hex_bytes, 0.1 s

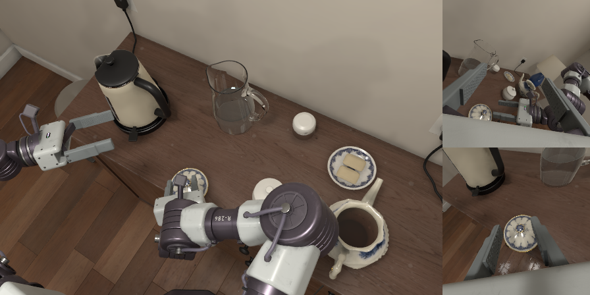R -213 894 343, -13 61 78, 99 0 17, 50. L -328 680 384, 96 7 28, 28 -44 -85, 104. Camera 997, -11 89 43, 99 13 0

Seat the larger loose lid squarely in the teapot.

80080080080080080083B800800800800800800000
